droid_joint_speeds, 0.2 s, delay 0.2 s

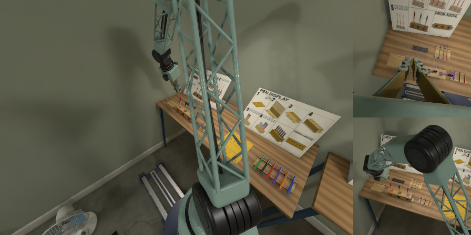R joints 21 29 108 -40 36 95, 709 -399 200, 6 -43 -90, -100 -10 -2, 3. Torso joints 7. Camera 44 158 684, 58 -47 -67, -63 -78 0

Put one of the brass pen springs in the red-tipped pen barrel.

[0.03, -0.02, 0.09, 0.00, -0.06, 0.06, 1.00, 0.000]
